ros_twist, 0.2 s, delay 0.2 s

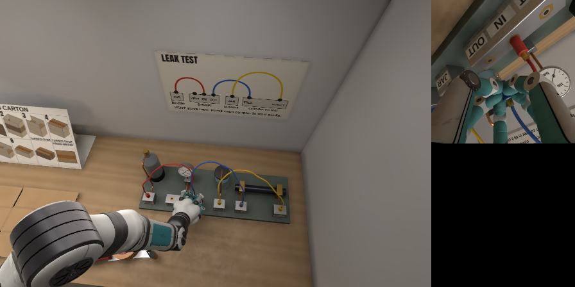R 615 -186 121, 73 10 -67, 67 8 74, 13, tips 0 -12 142, 10 -3 140, 13 9 144, -13 9 143, -9 -3 141. Base. Camera 337 -389 1069, 49 19 -85, 37 -93 0

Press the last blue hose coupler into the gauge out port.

twist: {linear: {x: 0.003, y: 0.004, z: -0.001}, angular: {x: 0.00, y: 0.00, z: 0.00}}
gripper: {position: 0.000}
thumb: {thumb_x: 0.000, thumb_y: 0.006, thumb_z: 0.001}
index: {index_x: 0.000, index_y: 0.000, index_z: 0.000}
middle: {middle_x: 0.000, middle_y: 0.000, middle_z: 0.000}
ring: {ring_x: 0.001, ring_y: -0.005, ring_z: 0.000}
little: {little_x: 0.000, little_y: 0.000, little_z: 0.000}
cmd_vel: {linear: {x: 0.000, y: 0.000}, angular: {z: 0.00}}
